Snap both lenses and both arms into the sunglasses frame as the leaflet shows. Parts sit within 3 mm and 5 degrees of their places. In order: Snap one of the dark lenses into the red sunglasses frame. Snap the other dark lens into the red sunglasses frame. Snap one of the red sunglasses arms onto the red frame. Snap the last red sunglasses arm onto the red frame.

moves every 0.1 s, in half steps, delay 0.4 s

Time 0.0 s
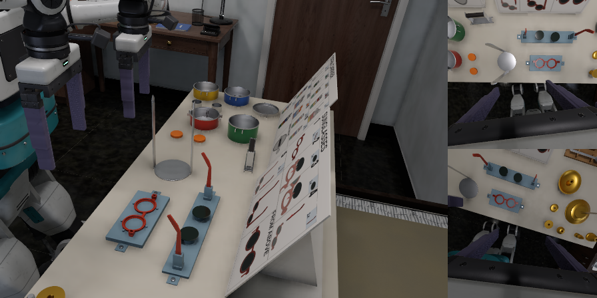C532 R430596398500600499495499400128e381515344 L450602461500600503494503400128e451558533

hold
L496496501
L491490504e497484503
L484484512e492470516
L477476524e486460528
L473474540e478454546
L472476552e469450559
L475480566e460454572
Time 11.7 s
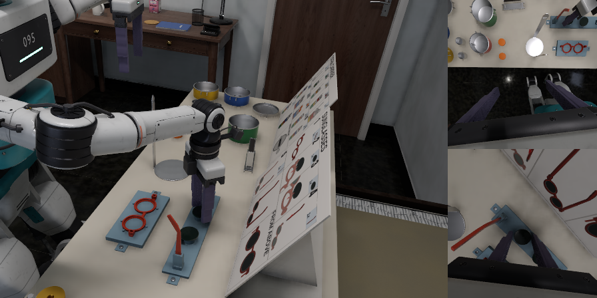C532 R495657428501600498545498410053e441576378 L438593505500600503494503400128e425549575

R500500500500500500496
hold
R500500500500500500496
hold
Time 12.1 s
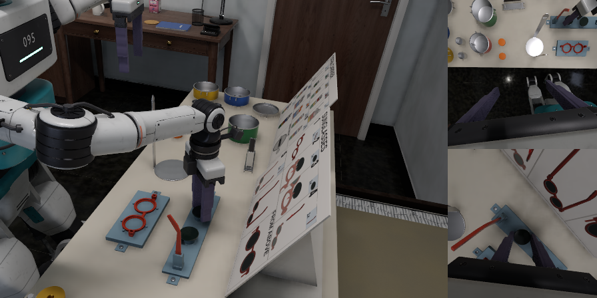C532 R495657428501600498545498410045e441576378 L438593505500600503494503400128e425549575

hold
R500500498
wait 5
R500494500
R499488502
R492480502
R482474502
R470472503
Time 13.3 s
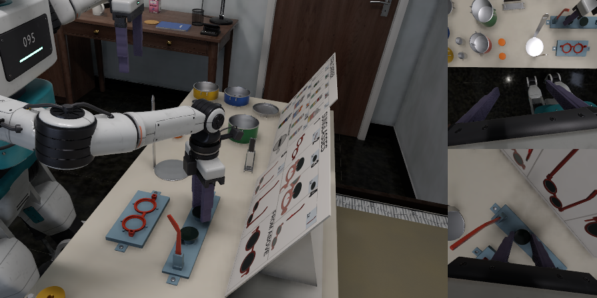C532 R495657427501600498545498410045e441576378 L438593505500600503494503400128e425549575

R458474506
R449480508e491482473
R445486509e492482475
R442494508
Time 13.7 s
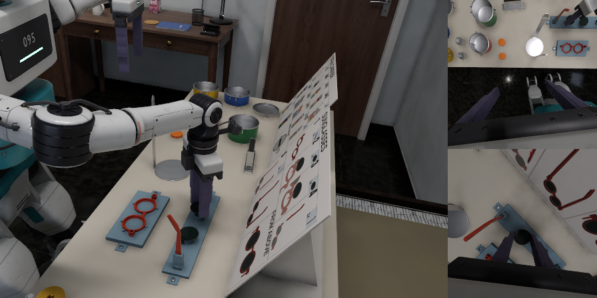C532 R492652428501600498544498410045e440573375 L438593505500600503494503400128e425549575

R440500508
R438502509
R436506509
R443510510
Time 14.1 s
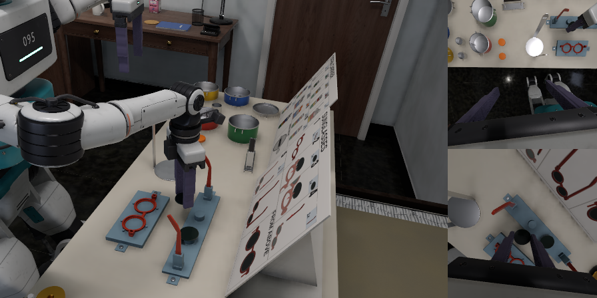C532 R481649430502600498545498410045e438570369 L438593505500600503494503400128e425550575

R450514508
R462520505
R474522502
R484520502500500502500
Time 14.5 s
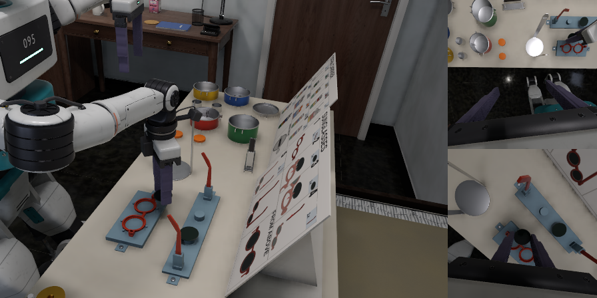C532 R469649432501600498545498410045e437570366 L438593505500600503494503400128e425550575

R494516501
R498508500
hold
hold
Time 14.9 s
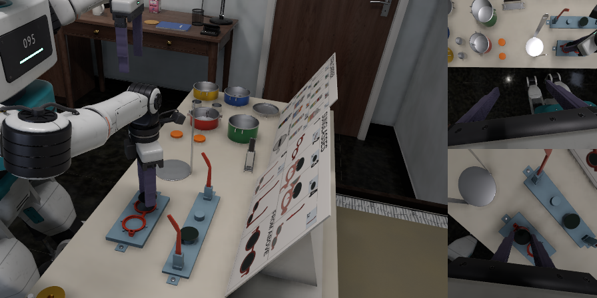C532 R460654433501600498544498410045e436573364 L438593505500600503494503400128e425550575

hold
hold
R500502500
R500504500
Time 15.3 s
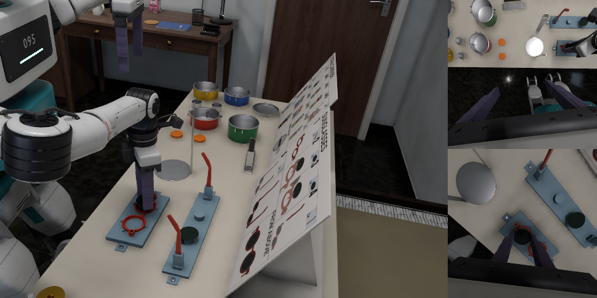C532 R460655433500600499545499410045e436573364 L438593505500600503494503400128e425550575

R500506500
R500506502
R500508502
R500508500
R498508500
R498506500
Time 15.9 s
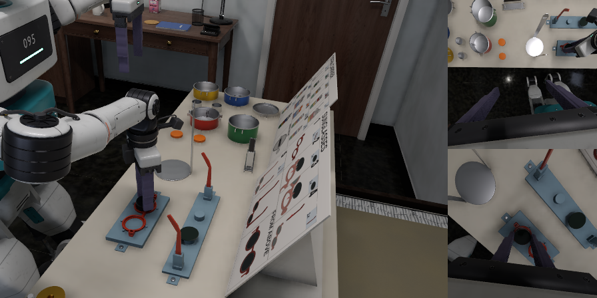C532 R460656433500600499545499410045e436574365 L438593505500600503494503400128e425550575

R500504500
hold
R500502500
hold
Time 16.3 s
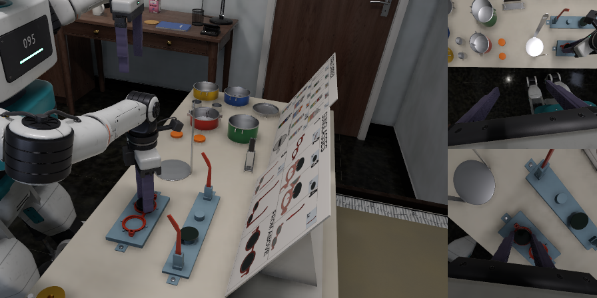C532 R460658433500600499545499410045e436575365 L438593505500600503494503400128e425550575

hold
R500502500500500500514
R500502500500500500507
hold
R500502500500500500496
hold
R500500500500500500496
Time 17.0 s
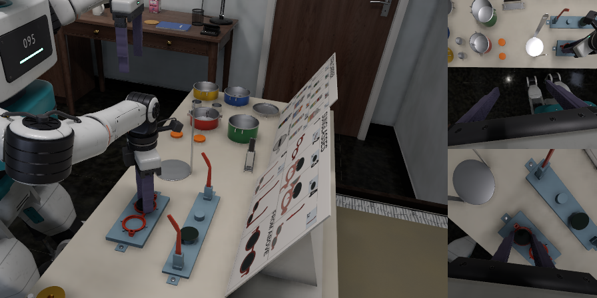C532 R460658433500600499545499410045e436575365 L438593505500600503494503400128e425550575

R500498500
hold
R500494500
R500492500
R499492502
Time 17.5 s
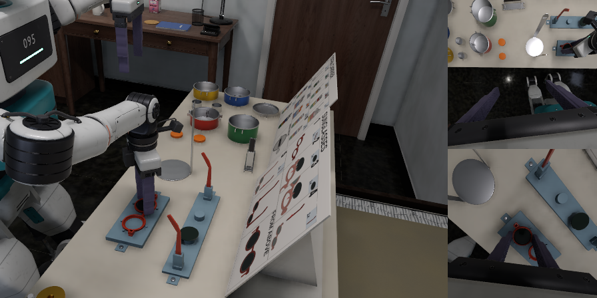C532 R460658433500600498545498411055e436575365 L438593505500600503494503400128e425550575

R500492500
hold
hold
hold
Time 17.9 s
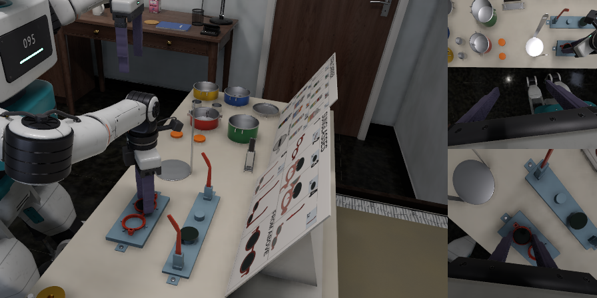C532 R460657433500600498545498411051e436574365 L438593505500600503494503400128e425550575

R500500500500500500460
R500500500500500500460
R500500500500500500460
hold
R500500500500500500460
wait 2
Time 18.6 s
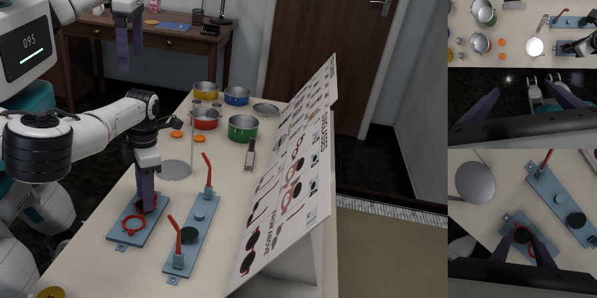C532 R460656433500600498545498411050e436574365 L438593505500600503494503400128e425550575

hold
hold
hold
R500502500
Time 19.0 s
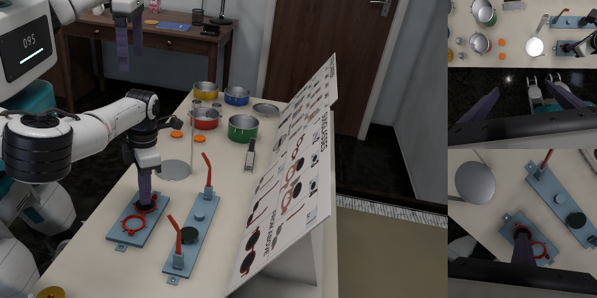C532 R460656433500600498545498411000e436574365 L438593505500600503494503400128e425550575

R500504500
R500504500
R500504502
R500504502
R500504500
R500506500
R500506500
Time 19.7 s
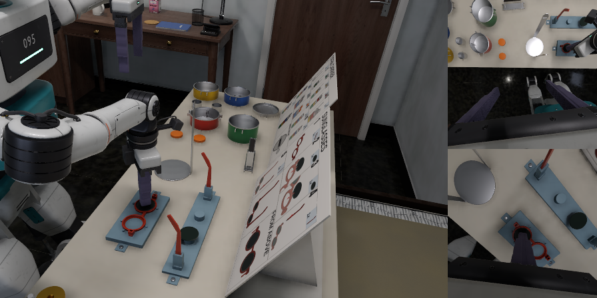C532 R460657433500600499545499411000e436574365 L438593505500600503494503400128e425550575

R500506500
R500506500
R500506500
R500508500
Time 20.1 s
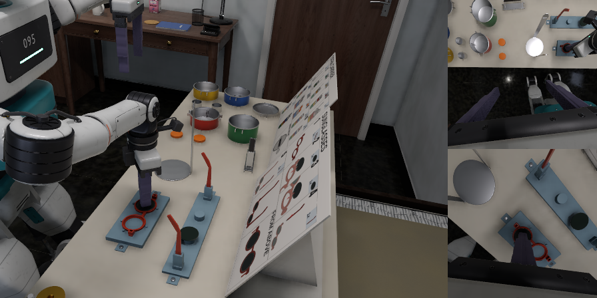C532 R460658433500600498545499411000e436575365 L438593505500600503494503400128e425550575

hold
R500510500
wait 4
R500508500500502500500
R500506498500504500500
R500500498500508500500
R500492498500510500540
R502484500500514500540
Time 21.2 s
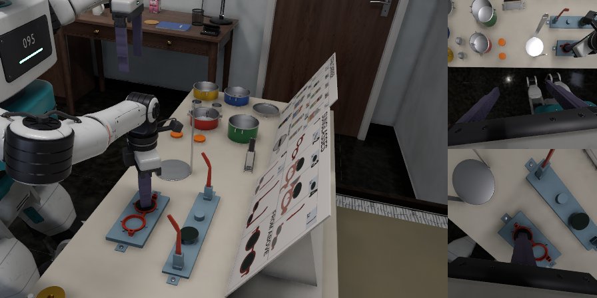C532 R460658433500600498544498410000e436575365 L438593505500600503494503400128e425550575

R504478499500516500540
R507474496500518500540
R511474493500520500537
R515478486500524500500
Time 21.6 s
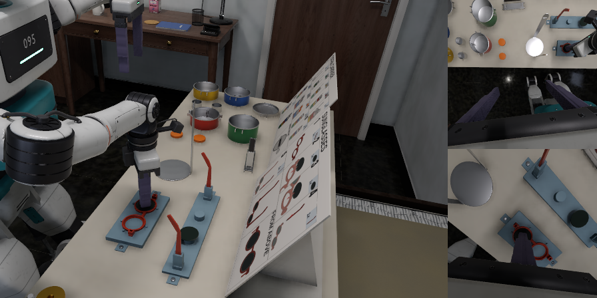C532 R460658433500600498540498408000e436575365 L438593505500600503494503400128e425550575

R520482481500526500500
R524484480500526500500
R527486477500526500500
R531490474500528500500
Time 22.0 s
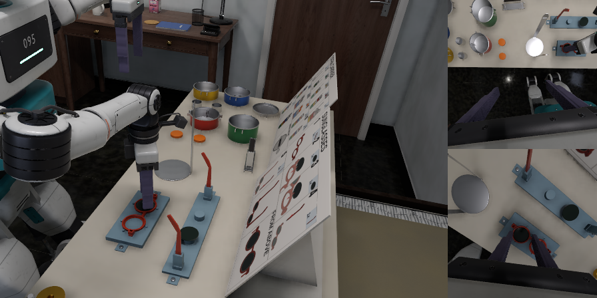C532 R461652432500600498525498403060e436572363 L438593505500600503494503400128e425550575

R532492472500530500500
R532494472500532500500
R530494472500532500500
R532496472500530500500
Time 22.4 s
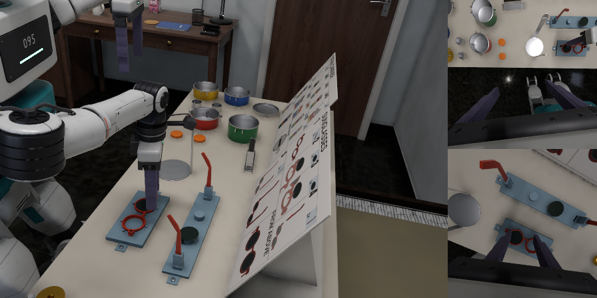C532 R466648427500600498505498400060e434571361 L438593505500600503494503400128e425550575

R535498473500530500500
R533502474500530498500
R531504474500530498500
R530506472500530500500
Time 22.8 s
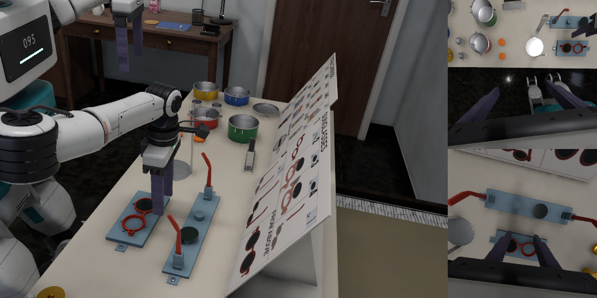C532 R473647421499600499481498402060e433570359 L438593505500600503494503400128e425550575

R531508474500528500500
R529510476500526500500
R526514479500524498500e500500502
R521518485500524498500
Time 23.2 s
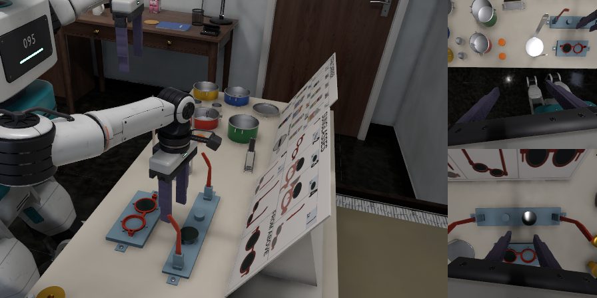C532 R479647415499600499459499409060e433571359 L438593505500600503494503400128e425550575

R514522488500522500500
R508524492500518500500
R503522495500516498500
R501518498500514498500
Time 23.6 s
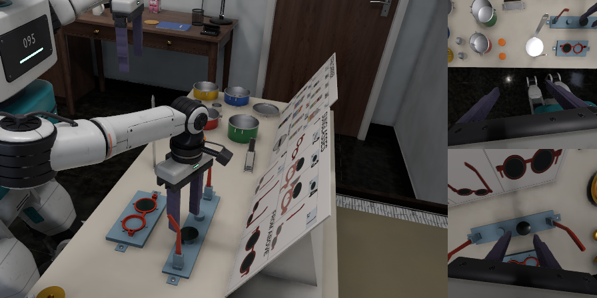C532 R485650410499600499442499419060e433571359 L438593505500600503494503400128e425549575

R501514498500512500500
R502510500500508500500
R500508502500504500500
hold
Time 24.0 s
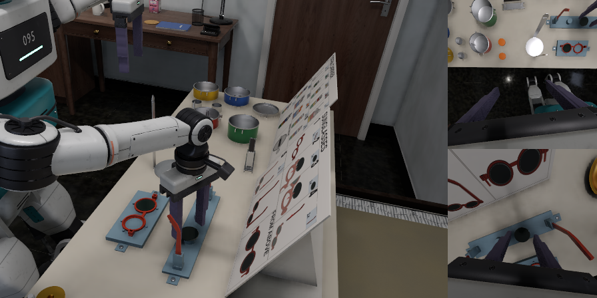C532 R486655409499600499431499428060e433574360 L438593505500600503494503400128e424549575

hold
hold
R500500500500500500496
R500502500
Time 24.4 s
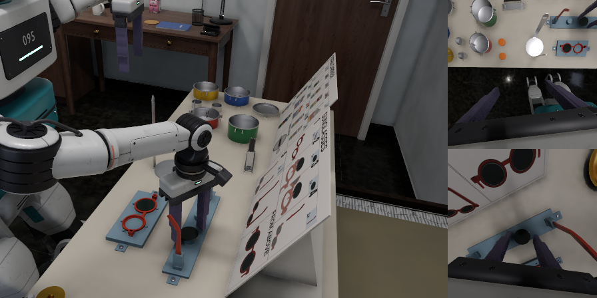C532 R487657409499600499427499431060e434575360 L438593505500600503494503400128e424549575

hold
R500500500500500500496
R500500500
R500500500500500500496
hold
R500500500500500500496
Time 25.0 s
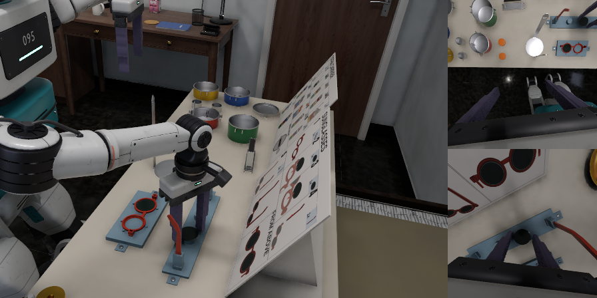C532 R487657409499600499427499431052e434575360 L438593505500600503494503400128e424549575

hold
R500500500500500500496
hold
hold
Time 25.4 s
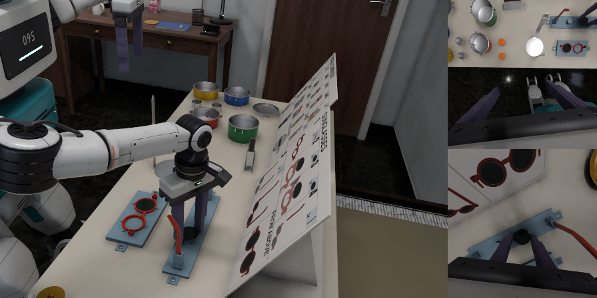C532 R487657409499600499427499431048e434575360 L438593505500600503494503400128e424549575

hold
R500502500
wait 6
R500496500
R498490500
R493480504
R485474506
R473476507
R461478508
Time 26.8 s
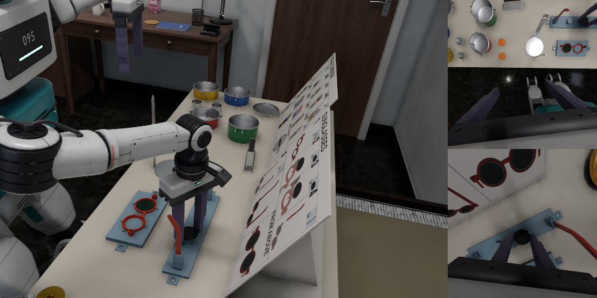C532 R487656409499600499427499431045e433575360 L438593505500600503494503400128e424549575

R451482510
R446486513
R444492516
R442496516
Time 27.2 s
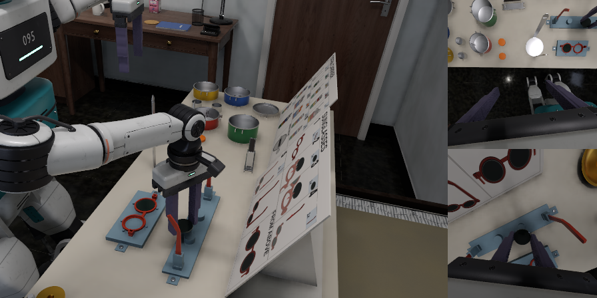C532 R481651410499600499427499431045e432572357 L438593505500600503494503400128e425549575

R442500516
R444504514
R448510513e494500491
R456514513e497498495
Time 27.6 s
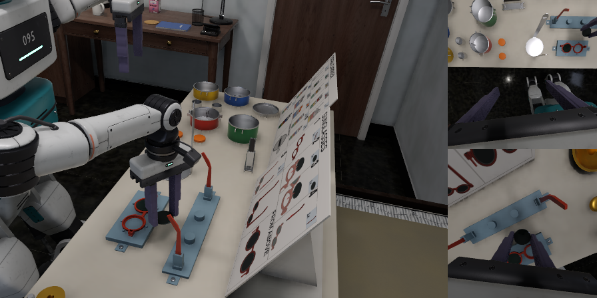C532 R470649413500600499427499431045e429571353 L438593505500600503494503400128e425549575

R465518510
R475522506
R486522501 L500500500
R494514501
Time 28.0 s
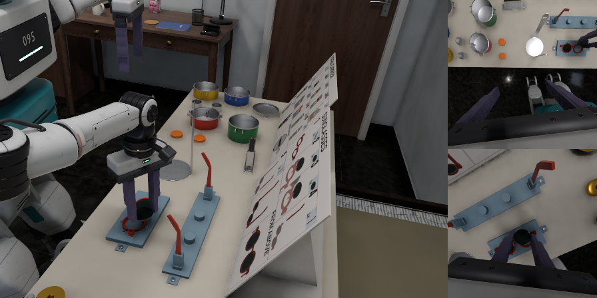C532 R457651416499600499427499431045e427571350 L438593505500600503494503400128e424549575

R498506500
hold
hold
hold
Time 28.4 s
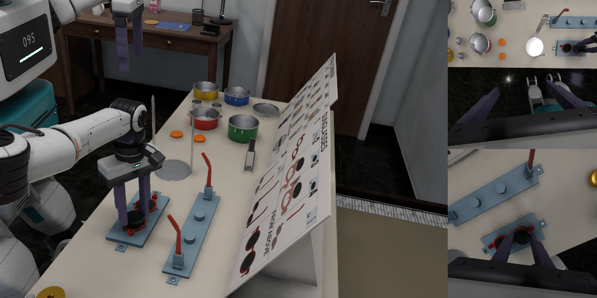C532 R454655417499600499427499431045e427573350 L438593505500600503494503400128e424549575

R500502500
R500504500
R498504500
R498506500
R500508500
R500508500
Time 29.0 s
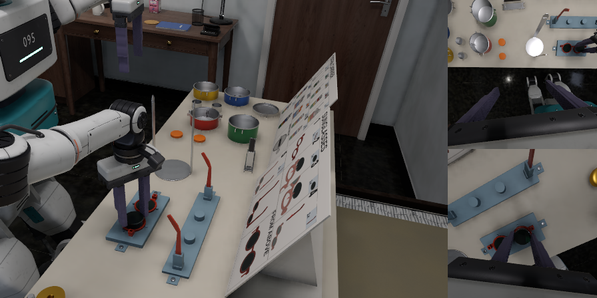C532 R454655417499600499427499431045e427573350 L438593505500600503494503400128e424549575

R500506500
R500506500
hold
R500502500
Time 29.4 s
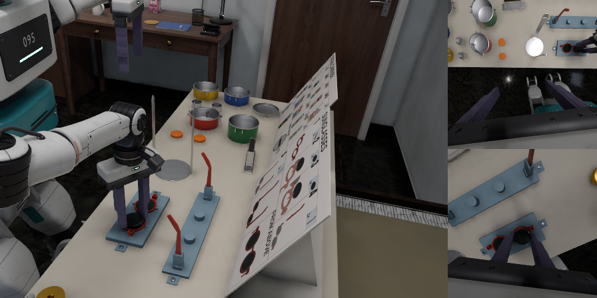C532 R454657417499600499427499431045e427574350 L438593505500600503494503400128e424549575

R500502500
hold
hold
R500502500500500500514
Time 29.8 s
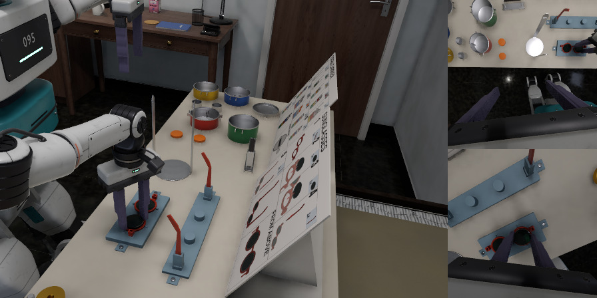C532 R453658417499600499427499431045e427574350 L438593505500600503494503400128e424549575

R500502500500500500506
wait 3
R500502500500500500496
R500500500500500500496
hold
hold
R500496500
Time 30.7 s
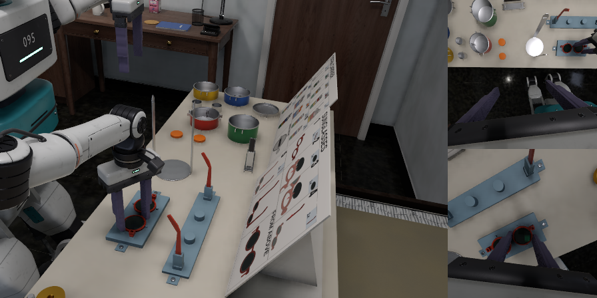C532 R453658417499600499427499431055e427574350 L438593505500600503494503400128e424549575

R500494500
R500492500
R500492500
R500492500
hold
R500498500
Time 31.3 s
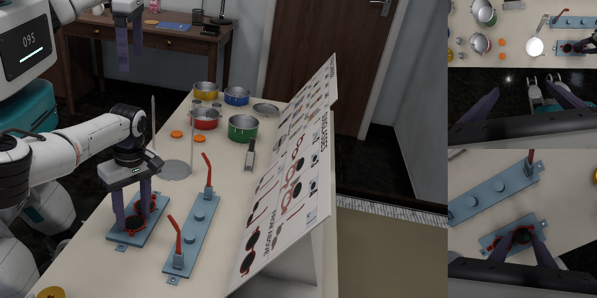C532 R453657417499600499427499431054e427574350 L438593505500600503494503400128e424549575

hold
hold
hold
hold
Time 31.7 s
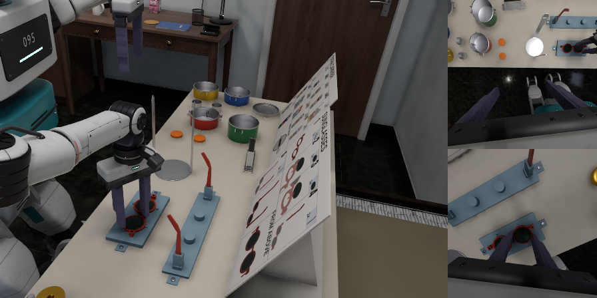C532 R453656417499600499427499431051e427573350 L438593505500600503494503400128e424549575

R500500500500500500460
R500500500500500500460
R500500500500500500460
R500500500500500500460
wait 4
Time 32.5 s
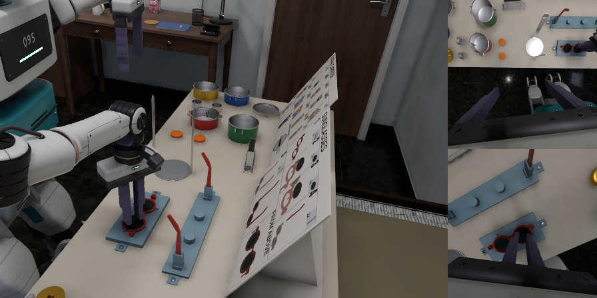C532 R453656417499600499427499431011e427573350 L438593505500600503494503400128e424549575

hold
hold
R500502500
hold
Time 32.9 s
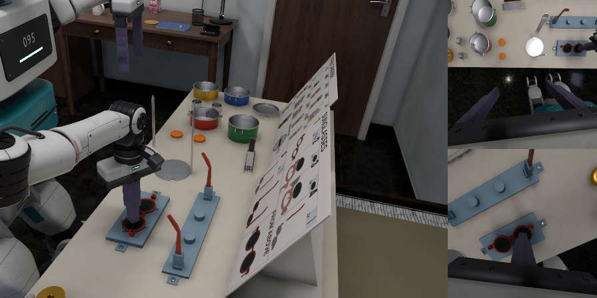C532 R453656417499600499427499431000e427573350 L438593505500600503494503400128e424549575

R500504500
R500504500
R502506500
R502506500
R502506500
R500504500
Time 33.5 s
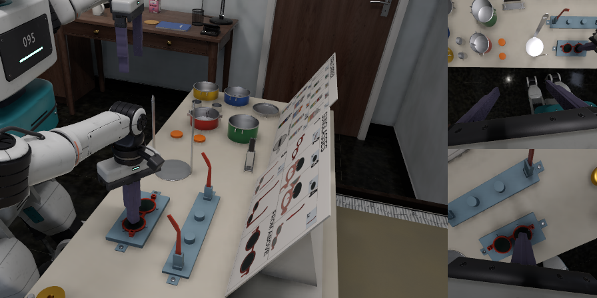C532 R453656417499600499427499431000e427574350 L438593505500600503494503400128e424549575

R500504498
R500506498
R500506498
R500508498
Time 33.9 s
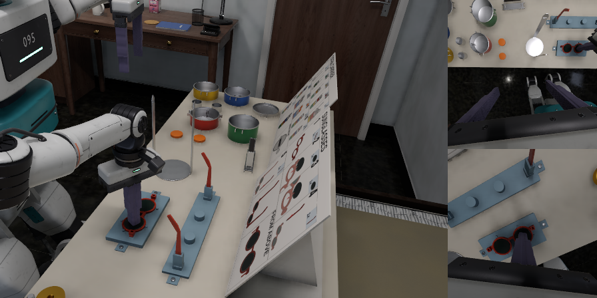C532 R454658417499600499427499431000e427574350 L438593505500600503494503400128e424549575

hold
R500510498
hold
hold
R501512496
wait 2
R501508498
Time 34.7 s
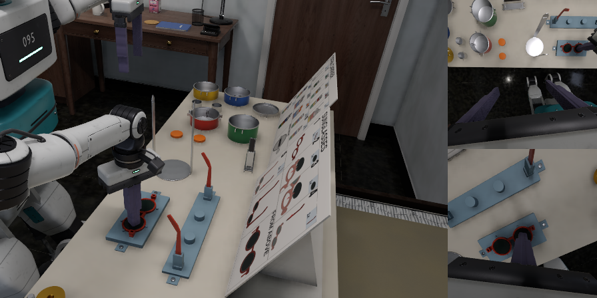C532 R454658417499600500427499431000e427575350 L438593505500600503494503400128e424549575

R501506498
R501500498500498500500
R502492500500494500540
R503482503500494500500
R503476512500494500500
R506476517500492500500
R509476520500490500500
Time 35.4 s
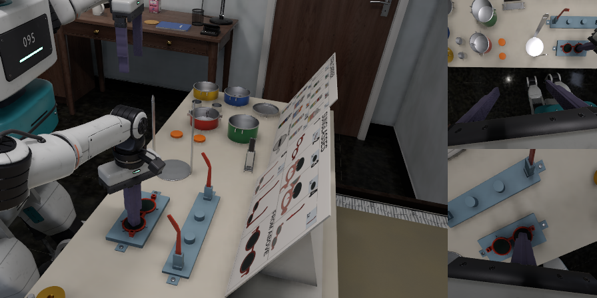C532 R454658417499600500428499431000e427575350 L438593505500600503494503400128e424549575

R512478526500490500500
R515478529500490500500
R518480533500488500500
R521482536500488500500
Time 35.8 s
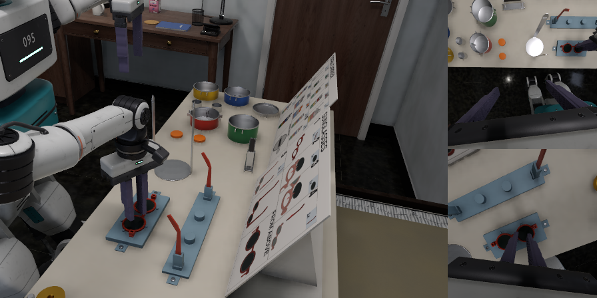C532 R455652420499600500433499426040e429572352 L438593505500600503494503400128e424549575

R522486538500488500500
R526488539500486498500
R528490540500486498500
R531492542500486500500
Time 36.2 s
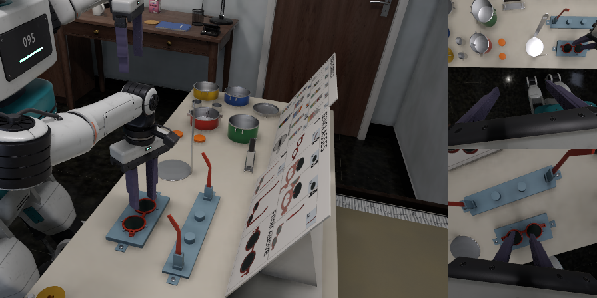C532 R459648427498600499440499420040e433570359 L438593505500600503494503400128e425549575

R533494541500486500500
R534496539500486500500
R535498535502486500500
R537500532501486498500
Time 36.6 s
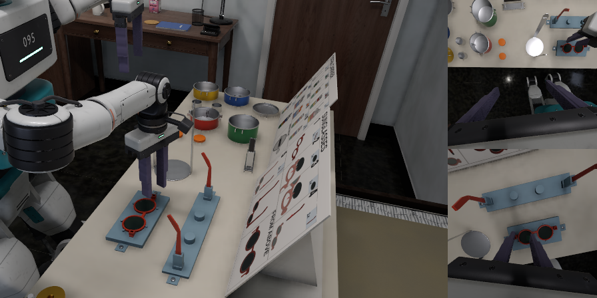C532 R465646436499600499448498414040e438570369 L438593505500600503494503400128e425549575

R540500529500486498500
R543498526500488500500
R544498520502488500500
R544500512501488498500
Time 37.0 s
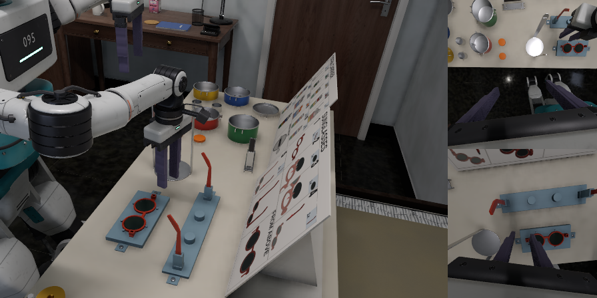C532 R472645443498600499456498410040e441570376 L438593505500600503494503400128e425549575

R544502504500488498500
R543502498500488498500
R538500497500490498500
R535500493500492498500
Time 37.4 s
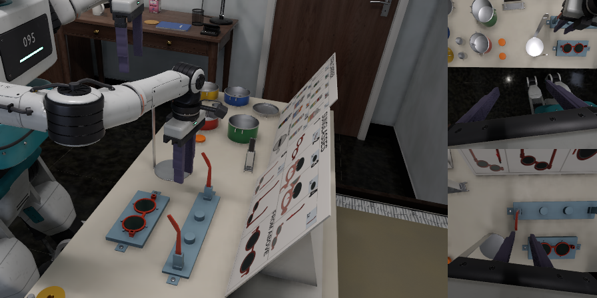C532 R483645448499600499467499406040e443571387 L438593505500600503494503400128e425549575

R532500494500492500500
R527500493500492500500
R521500495500494498500
R517500496500496498500
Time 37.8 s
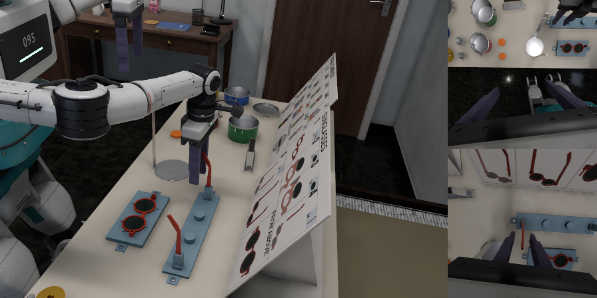C532 R491645447499600498473498404040e443571391 L438593505500600503494503400128e425549575

R512498497
R506498501500498500500
hold
R502500500
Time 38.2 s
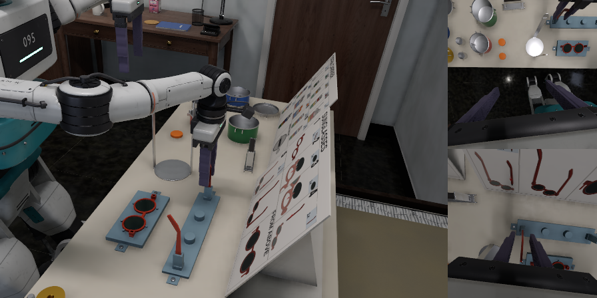C532 R497645446499600498479498402040e444571396 L438593505500600503494503400128e425549575

hold
hold
R500500500500500500460
hold
hold
